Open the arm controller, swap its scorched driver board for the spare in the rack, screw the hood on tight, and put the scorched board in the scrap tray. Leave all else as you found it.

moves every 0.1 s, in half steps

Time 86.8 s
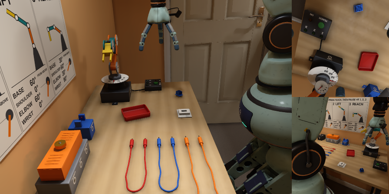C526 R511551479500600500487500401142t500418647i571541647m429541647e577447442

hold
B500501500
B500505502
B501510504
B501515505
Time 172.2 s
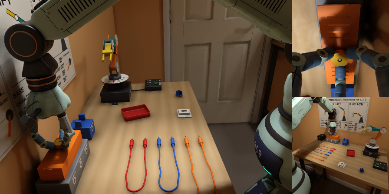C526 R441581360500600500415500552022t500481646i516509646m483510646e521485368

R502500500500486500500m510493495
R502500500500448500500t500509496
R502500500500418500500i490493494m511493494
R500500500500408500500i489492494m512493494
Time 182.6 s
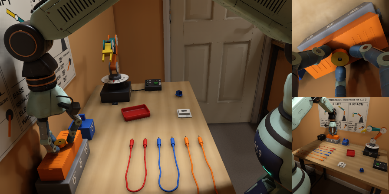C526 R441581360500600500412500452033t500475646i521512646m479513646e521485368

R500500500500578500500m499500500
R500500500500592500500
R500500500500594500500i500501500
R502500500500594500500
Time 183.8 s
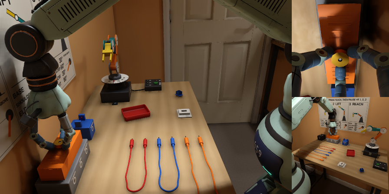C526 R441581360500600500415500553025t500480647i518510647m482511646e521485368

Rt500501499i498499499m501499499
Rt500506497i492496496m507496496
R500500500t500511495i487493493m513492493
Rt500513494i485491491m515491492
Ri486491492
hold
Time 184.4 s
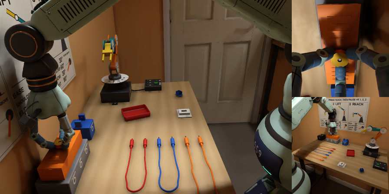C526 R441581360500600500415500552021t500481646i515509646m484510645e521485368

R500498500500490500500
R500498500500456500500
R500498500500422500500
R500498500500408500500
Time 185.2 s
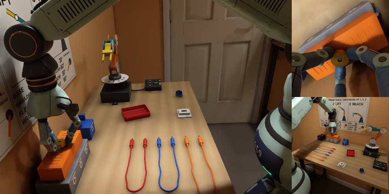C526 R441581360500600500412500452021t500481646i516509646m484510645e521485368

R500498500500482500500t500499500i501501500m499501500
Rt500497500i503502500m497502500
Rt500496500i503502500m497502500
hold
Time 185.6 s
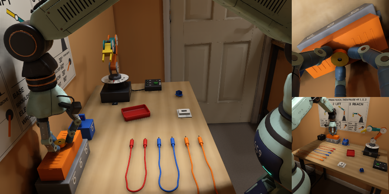C526 R441581360500600500414500449028t500477646i518512646m481511646e521485368

Ri503501500
R500500500t500499500m498501500
Rt500499500i502501500
Rt500499500m498501501
R500500500500510500500
R500500500500544500500i501500500
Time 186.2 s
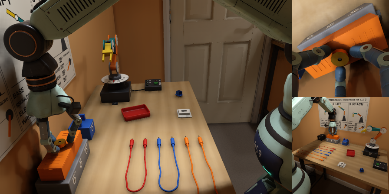C526 R441581360500600500412500452034t500475646i521513646m478513647e521485368

R500500500500578500500
R500500500500592500500
R500500500500594500500
R500500500500592500500
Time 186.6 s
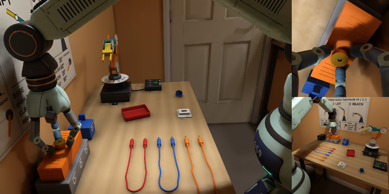C526 R441581360500600500400500506034t500475646i522513646m478513647e521485368

R500500500500586500500
R502500500500552500500
hold
hold
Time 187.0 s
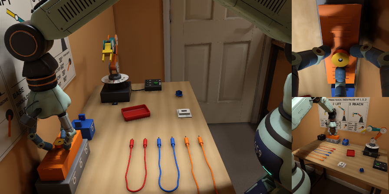C526 R441581360500600500415501552034t500475646i522513646m478513647e521485368

Rt500505500i496498500m505497500
R498500500
Rt500505500m505497500
Rt500504500i496498500m504497500
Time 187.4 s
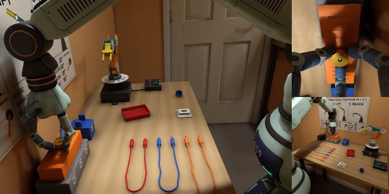C526 R441581360500600500415501552026t500479647i519511646m481511647e521485368

Rt500499500m501500500
Rt500503499i498499499m505497498
R498500500500492500500t500508496i493496496m511494494
R500500500500458500500t500511496i491494495m513492493
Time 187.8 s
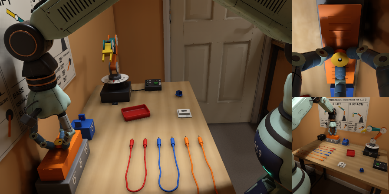C526 R441581360501600500413501550023t500480647i516510646m482510647e521485368

R500500500500422502500
R498500500500408502500t500510496i490494495m514493493
R498500500500406500500t500511495i489493494m516492492
R500500500500406500500t500513494i487492493m517492491
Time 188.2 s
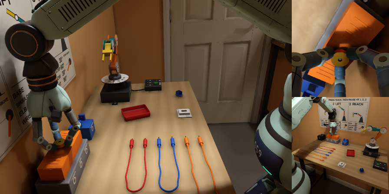C526 R441581360500600500400500496022t500481646i516509645m483509646e521485368

R500500500500416500500
R500500498500450500500
hold
R500500500500498500500
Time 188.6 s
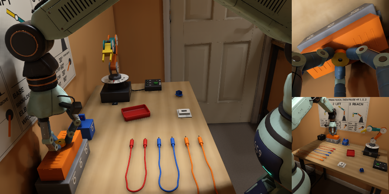C526 R441581360500600500414500450021t500481646i516509645m483509646e521485368

hold
Rt500509496i491494495m512494494
Rt500503499i497498499m504498499
Rt500499500i501501500m499501500
Rt500496500i503502500m497502500
R498500500t500496500i504502500m496502500
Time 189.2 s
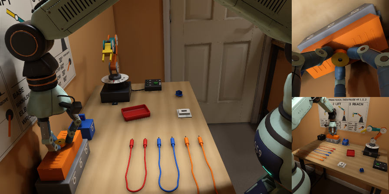C526 R441581360500600500414500450025t500479647i517510646m481510647e521485368

hold
Rt500498500
Rt500498500m499501500
Ri501501501
Ri501501501
R500498500500508500500i501501501
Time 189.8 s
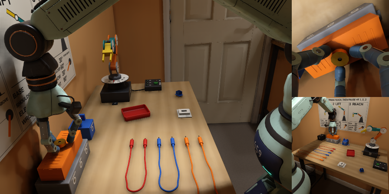C526 R441581360500600500414500450033t500475647i521512646m478512647e521485368

R500498500500544500500i501500500
R500500500500578500500
R500502500500592500500
R500500500500592500500
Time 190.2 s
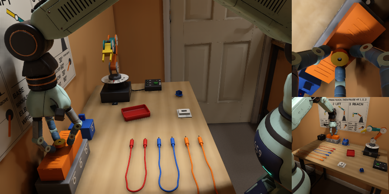C526 R441581360500600500400500497034t500475647i522512646m478512647e521485368

R500500500500594500500
R500500502500586500500
R500500502500550500500
R500500500500518500500
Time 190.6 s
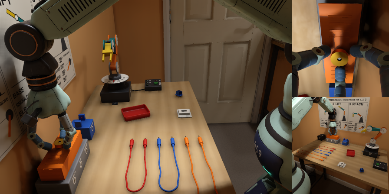C526 R441581360500600500414500551034t500475647i522512646m478512647e521485368

R500500500500502500500
Rt500505500i496498500m505498500
R500500500
R500500498t500505500i496498500m505497500
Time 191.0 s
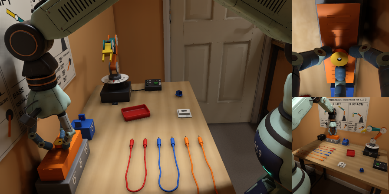C526 R441581360500600500415500552030t500477647i520512647m480511647e521485368

Rt500500499i496498500m504498500
Rt500503499i497498499m503498498
Rt500506498i493496497m508495496
Rt500507498i494497497
Rt500507497i493496496m509495495
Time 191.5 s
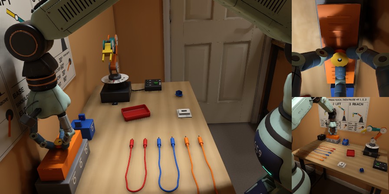C526 R441581360500600500415500552022t500480646i516509646m483510647e521485368

R500500500500492500500t500508497i492495496m511494495
R500500500500456500500i491495495m511493494
R500498500500422500500t500508497
R498498500500410500500t500509496i491495495m512493494
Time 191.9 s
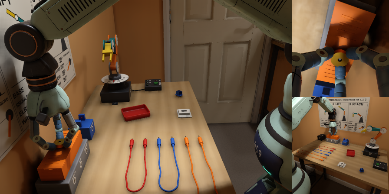C526 R441581360500600500401500515022t500480646i516509645m484509646e521485368

R498500500500406500500t500510496i489494495m514492493
R500500502500404500500t500512495i488493494m515492492
R500500502500414500500t500509496i491495495m511494494
R498500502500448500500t500502499i497499499m503498499
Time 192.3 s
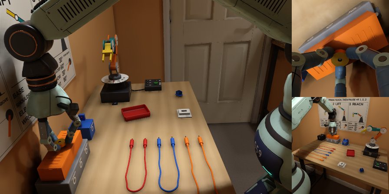C526 R441581360500600500412500452022t500480646i516509646m484510646e521485368

R498500500t500498500i501501500m498500500
Rt500496500i502502500m496501500
Rt500496500i503502500m496502500
hold
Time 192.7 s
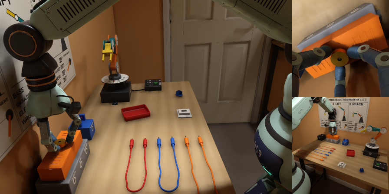C526 R441581360500600500414500450029t500476646i519510646m481511646e521485368

Rt500499500m497502500
Ri502501500
Ri502501500
Rt500499500
R500500500500508500500i501501500
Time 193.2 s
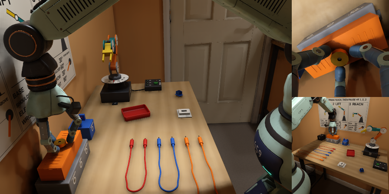C526 R441581360500600500413500450033t500475646i521512646m478512646e521485368

R500500500500542500500
R500500500500578500500
R502500500500592500500
R502498500500594500500
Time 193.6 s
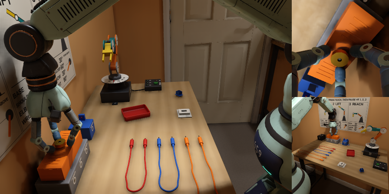C526 R441581360500600500400500506034t500474646i522512646m478512646e521485368

R500498500500594500500
R500500500500584500500
R500502500500552500500
hold
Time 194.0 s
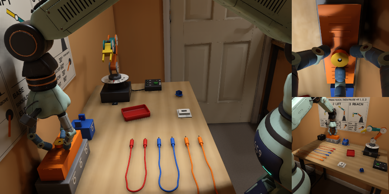C526 R441581360500600500415500552034t500474646i522512646m478512646e521485368

hold
Rt500505500i497498500m504498500
hold
R500498500
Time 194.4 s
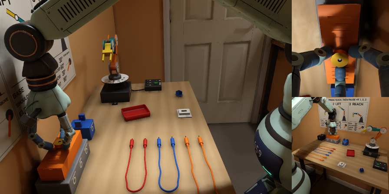C526 R441581360500600500415500552028t500479646i519511646m481511646e521485368

Rt500505500i497498500m504498500
Ri497499501m504498500
Rt500499500i497499501m499500500
Rt500502499i499500500m502499499
Rt500507497i494496496m508495496
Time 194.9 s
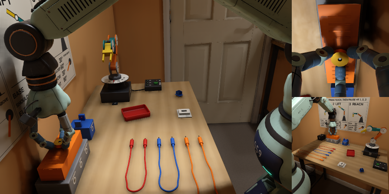C526 R441581360500600500415500552025t500479647i517510647m482511647e521485368

R500502500500492500500t500512495i489493493m514492493
R500500500500456500500t500510496i491494495m512493494
R500500500500422500500
R500500500500408500500t500510496i491493495m512493494
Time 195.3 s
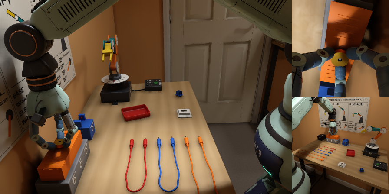C526 R441581360500600500405500532021t500481646i516510646m483510646e521485368

R500500500500406500500t500511495i489493494m513492493
R500500500500406500500t500513494i488492493m514490492
R500500500500416500500i487492493m515490492
R500496500500450500500
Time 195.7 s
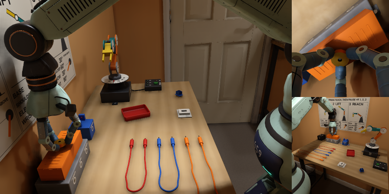C526 R441581360500600500410500456021t500481646i516509645m484510646e521485368

R498494500500484500500m514490492
Rt500511495i490493495m512491494
R500500500t500509496i492494496m509492495
hold
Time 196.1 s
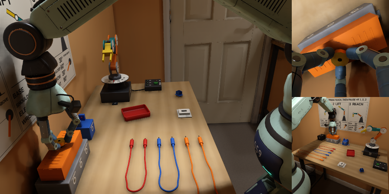C526 R441580360500600500414500450021t500481646i516509645m484510646e521485368

hold
Rt500510496
hold
R500498500
R500496500
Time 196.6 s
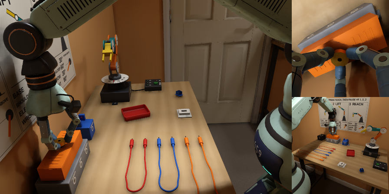C526 R441580360500600500414500450021t500481647i516509645m484510646e521485368

R500494500
R500492500
R500488500
R500486500
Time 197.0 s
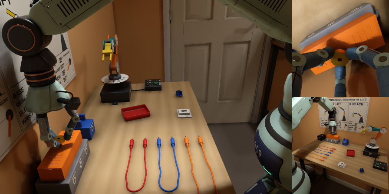C526 R441578360500600500414500450021t500481647i516509645m484510646e521484368

R500486500
R500484500
R504482501
R509480504500504500500i492496496m509496496
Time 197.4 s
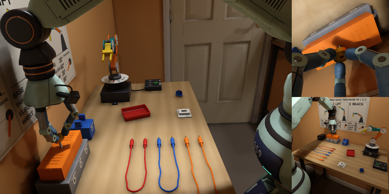C526 R442574360500600500413500450016t500484645i514508645m486508645e522482368

R519482514500508500500
R531486527500510500500
R540492541500514500500
R546500555500518500500
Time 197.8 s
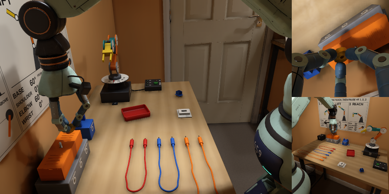C526 R449572367500600500409500459016t500485645i515509645m486508645e528475371

R546508561500518500500
R544512564500518498500i491495495m509494495
R544514564500518498500
R541518566500518500500i492495496
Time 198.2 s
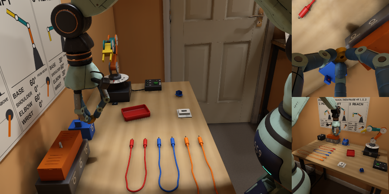C526 R457575380500600500405500470016t500485645i514509645m486508645e533469377

R535526565500518500500i491495495
R531536564500518498500i492495496
R528544561502518498500
R525552554502518500500
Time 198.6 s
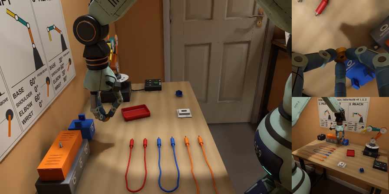C526 R465584395500600500401500485016t500485645i514509645m486508645e534469382

R520556541500518500500i491495495
R514558530500518500500
R508556520502514500500i492495496
R504548511502512500500i491495495
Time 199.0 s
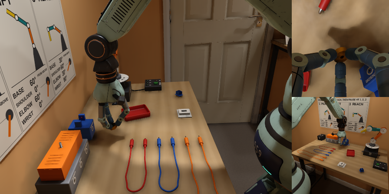C526 R467596401500600500400500497016t500485645i514509645m486508645e530474387

R501534504500508500500t500507497i490494494m511493494
R500522500500506500500t500505498i492495496m509495496
R500512500
hold
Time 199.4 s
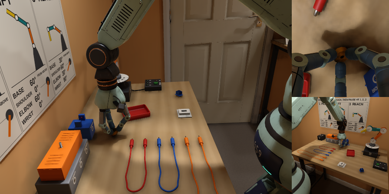C526 R468601402500600500400500501015t500485645i515509645m487508646e528477387

Rm508495495
hold
hold
Rt500504498i493496496m507495496
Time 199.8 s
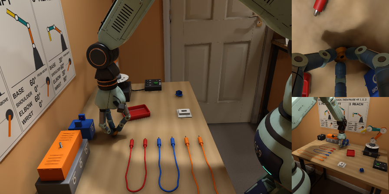C526 R468600402500600500400500501015t500485645i515508645m486508646e528477387

Rt500501500i497498499m503498499
Rt500494501i503502500m496502500
R502498500t500493501i504503501m495503501
Rt500493501i505503501m494503501
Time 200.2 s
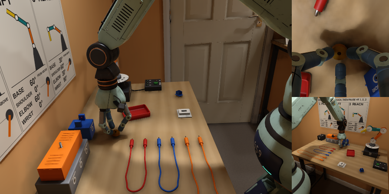C526 R468600402500600500400500501022t500481646i516510645m484509646e528476387

Rt500497501
Rt500494501i506503501m494503501
Rt500495500
hold
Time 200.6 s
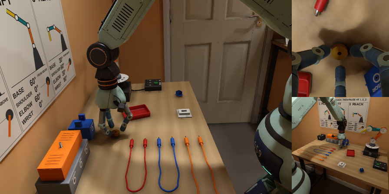C526 R468600402500600500400500501036t500473647i523513647m478513647e528476387

hold
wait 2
R500498500t500493500i506503499m494504499
R500494500t500496500i503502499m497502499
R500492500t500491500i508505500m491505500
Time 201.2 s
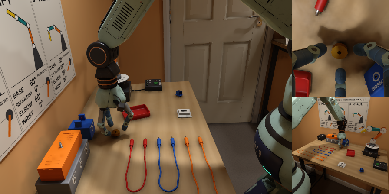C526 R468600402500600500400500501046t500468647i527515646m474515646e528476387

R502492500
R500494500
hold
hold
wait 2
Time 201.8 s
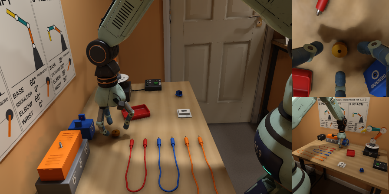C526 R468598402500600500400500501059t500462647i532519647m467519647e529475387

hold
hold
R500502500
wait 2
R500498500
R500486500
